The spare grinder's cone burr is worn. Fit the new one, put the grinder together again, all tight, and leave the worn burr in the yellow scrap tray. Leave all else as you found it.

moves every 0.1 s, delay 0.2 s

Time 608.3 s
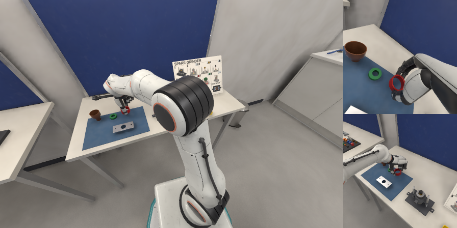C546 R419636393499600500465499594050t521528677i534600678m509600677r486558584l470557576e505539293

R511470500
R513471500r500502498l500501499
R513470500
R515471499
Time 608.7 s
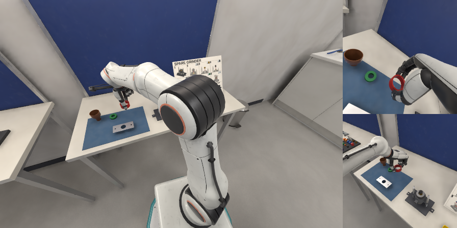C546 R423621393499600501465499594050t521528677i534600678m508600678r486558581l469559573e509537290

R516470500
R518472501
R520475501
R526482500
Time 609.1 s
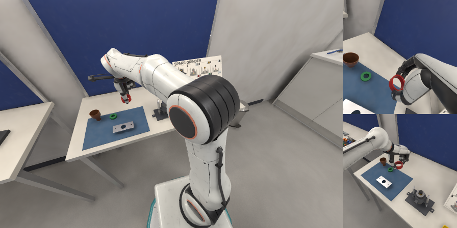C546 R428611393499600501465499594050t521528677i534600678m508600678r486560579l469560572e513535287

R531488500
R533494501
R533497501
R533498501
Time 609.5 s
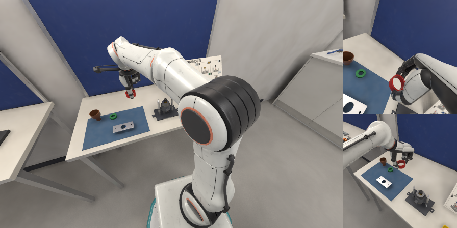C546 R437601394499600501465499594050t521528677i534600678m508600678r486560579l469560572e519534282

R532499502
R532499501
R533498500
R533497501
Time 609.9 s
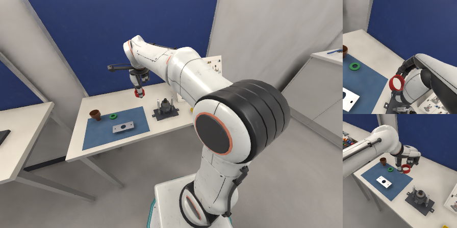C546 R451601395499600500465499594050t521528677i534600678m508600678r486560579l469560572e524533278

R533498502
R532498502
R532498501
R534498501
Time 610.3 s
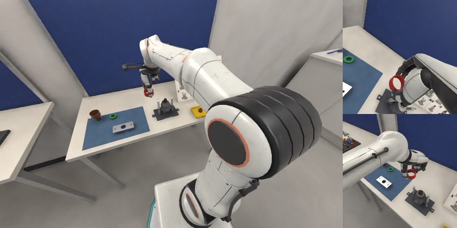C546 R466600396499600501465499594050t521528677i534600678m508600678r486560579l469560572e527532273

R533499502
R531503502
R527508501
R519518500
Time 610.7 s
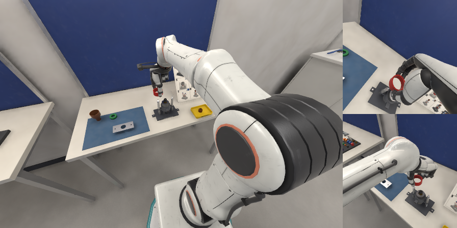C546 R480600396499600501465499594050t521528677i534600678m508600678r486560579l469560572e529532269

R510526499
R503528499
R501522500
R500516500
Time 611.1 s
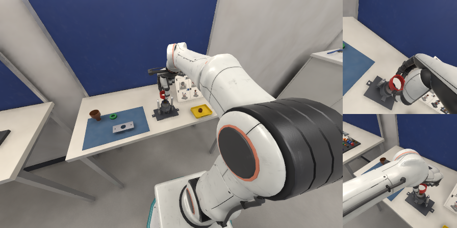C546 R488607397499600500465499594050t521528677i534600678m508600678r486560579l469560572e529532268

R500510499
R501505499
hold
hold
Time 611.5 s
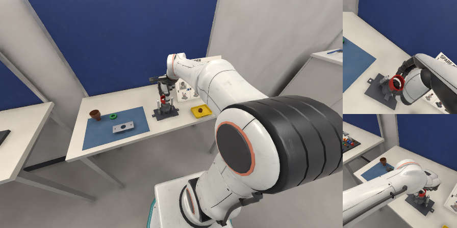C546 R488615397499600500465500594050t521528677i534600678m508600678r486560579l469560572e529532269

hold
R501500499
hold
R502500499
R503500499
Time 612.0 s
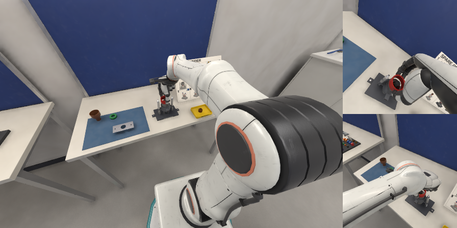C546 R489616397499600500465500594050t521528677i534600678m508600678r486560579l469560572e529532269

hold
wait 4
R500500500
hold
R500500499
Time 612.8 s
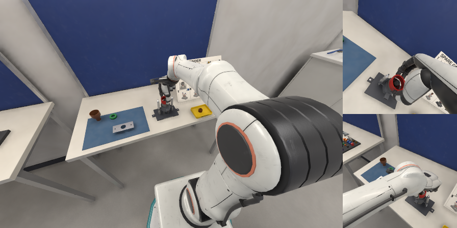C546 R489616397499600500465499594050t521528677i534600678m508600678r486560579l469560572e529532269

hold
hold
R500500500
R499501500
hold
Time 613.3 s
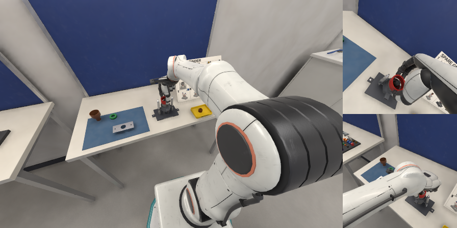C546 R489616397499600500465499594050t521528677i534600678m508600678r486560579l469560572e529532269

R500501499
R501501499
R501501499
R501501499
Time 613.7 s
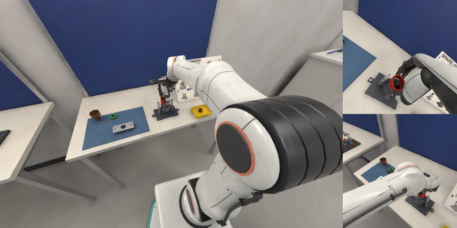C546 R489617397499600500465500594050t521528677i534600678m508600678r486560579l469560572e529532269

R501501500
R501501500
R500501499
hold
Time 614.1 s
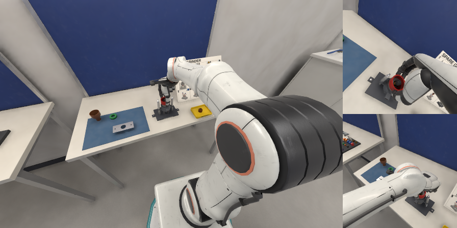C546 R489618397499600500465500594050t521528677i534600678m508600678r486560579l469560572e529532269

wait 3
R500500500
R501501500
R501502500
R501503499
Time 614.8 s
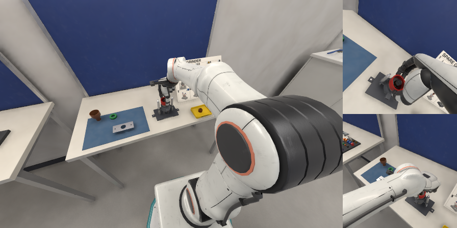C546 R489618396499600500465499594050t521528677i534600678m508600678r486560579l469560572e529532269

R501504499
R500504500
R500503500
R500503500
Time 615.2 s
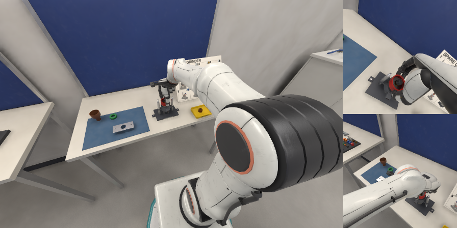C546 R489620396499600500465499594050t521528677i534600678m508600678r486560579l469560572e529532269

R501503500
R501503500
R501502499
R500502499
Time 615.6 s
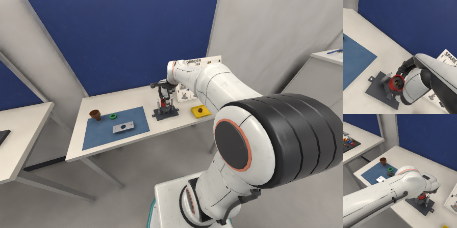C546 R489621397499600500465500594050t521528677i534600678m508600678r486560579l469560572e529532270

hold
hold
hold
Rt501510499i499494499m500496499
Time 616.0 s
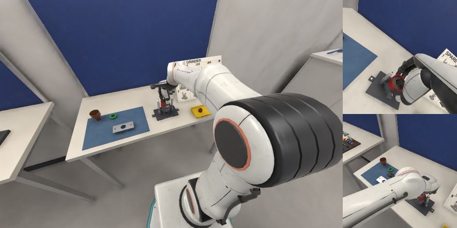C546 R489622397499600500465499594050t521528677i534600678m508600677r486560579l469560572e529532270

Rt500499500i500499500m500499500
Ri500501500m500501500
Rt500499500i500502500m500502500
Rt500499500i500503500m500503500
Rt500498500i500503500m500503500
Rt500493500i500510500m500509500r500500504l501497503
Rt500492500i500511500m500511500r500498505l500498504
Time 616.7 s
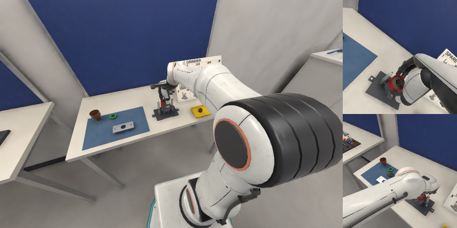C546 R489622397499600500465499594055t521525677i534602678m508602678r486560579l469560572e529532270

Rt500495500r500498510l501497508
Rl501499505
Rr500499506
Rt501501500l500500502
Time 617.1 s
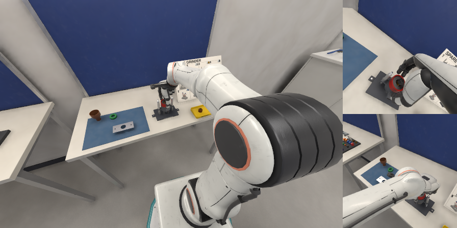C546 R489622397499600500465500594072t521519677i534613678m508612678r486559584l469557576e529532270

Rr500500503l500500502
Rl500500502
Rl500500503
hold
hold
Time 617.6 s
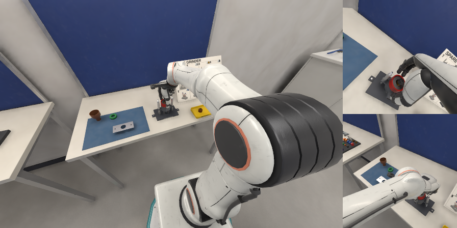C546 R489622397499600500465499594074t522519677i534614678m508614678r486558593l469556583e529532270

R501493500l501499501
R501484499
R501475499
R500469499
R497464499
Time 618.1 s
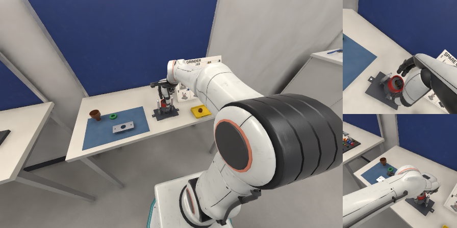C546 R489620397499600500465499594074t522519677i534614678m508614678r486558593l470555585e529532269

R491465498t500501500i500499500
R477478497
R465492496
R459501495t500505500i500497500m500497500r500500499l500501499
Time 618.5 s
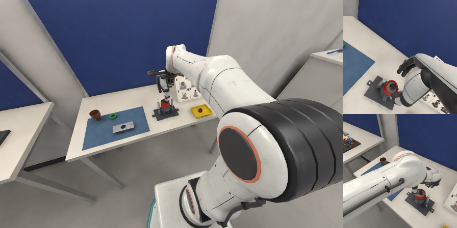C546 R488607397499600501465499594074t522519677i534614678m508614678r486557593l470555585e530532267

R460504493t500501500i500498500m501498500r500500501l500501500
R460503493t500505500i500497500m500498500r499500500l500500499
R459502494t500499500i500500499r500500501l500499500
R459503495
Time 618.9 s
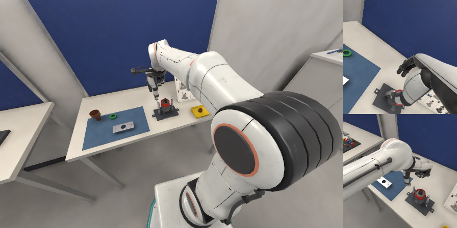C546 R473604395500600500465500594069t522522677i534612678m508612678r486557593l470556584e528532271

R461504495t500499500i500501500
R461503494
R461502493
R461503493t500501500i500498500m500499500
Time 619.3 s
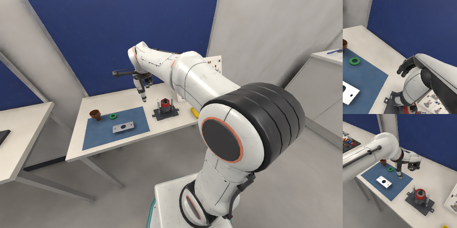C546 R453605392500600500465500594068t522522677i534612678m508611678r486557594l470555584e524532276

R461503493i500499500m501500500
R461502493t500506500i500497500m500498500r500500499l500501499
R461502493t500501500i500498500m500498500r499500500l500501500
R461504494t500505499i500497499m500497499r500500499
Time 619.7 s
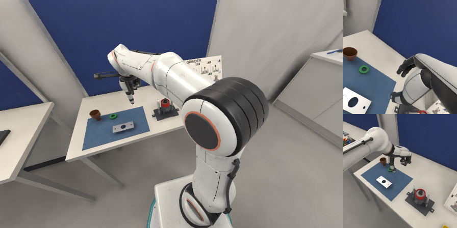C546 R435607389500600500465500594067t522522677i534611678m509611678r486557594l470555584e518534281

R462507495t500499500i500499500m500499500r500500501
R464513496
R467519497
R469523497
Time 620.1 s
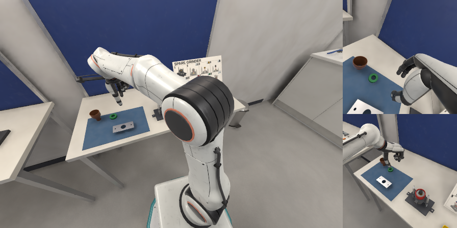C546 R418609387500600500465500594060t522527676i534608678m509608677r486557593l469556584e509536287

R470524497
R476529497
R482533497
R491533497
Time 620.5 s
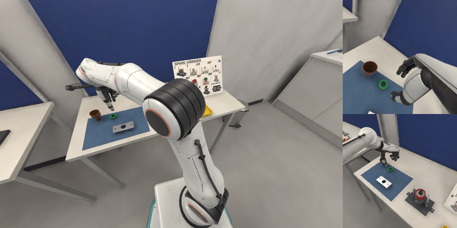C546 R404619386500600500465500594062t522525677i534608678m509609678r486557594l469556584e500541292

R498529498
R502521499
R502513500
R501505500
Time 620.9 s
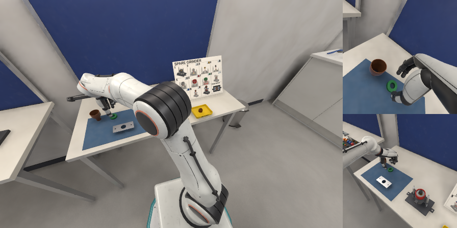C546 R398633385500600500465500594062t522525677i534608678m509609678r486557594l469556584e495544295

hold
hold
hold
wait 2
R502498499
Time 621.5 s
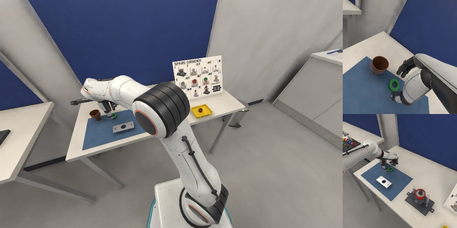C546 R398637385499600500465500594062t522525677i534608678m509609678r486557594l469556584e494544295

hold
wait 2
R501505499t500502500i500499500m500499500r500500499
R501511499t500508499i499496500m500497500r500500497l501500498
R501514499t500501500i500499500m501500500r500500499l501500500
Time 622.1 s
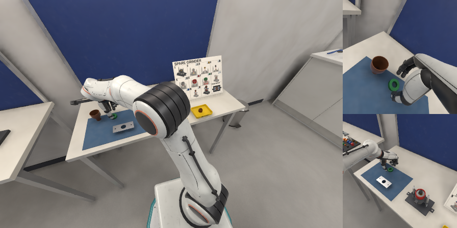C546 R399637385499600500465499594062t522525677i534608678m509609678r486557594l469556584e494544295

R501512500t500506499i500496499m500497499r500500499l501500499
Rt500498500i500499500m500498500r500500501l500500501
R502501499r500500501
hold
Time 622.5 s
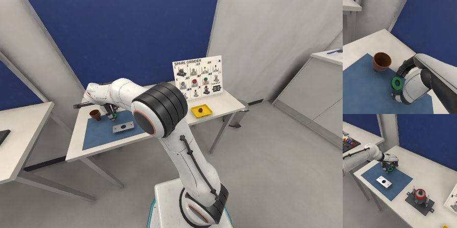C546 R398642385500600500465500594056t522529677i534605678m509607677r486557593l470556584e493545296

Ri500501500
Rt500502500i500497500m500498500
Rt500504500i500495500m500495500
Rt500504500i500495500
Rt500504500i500495500m500495500
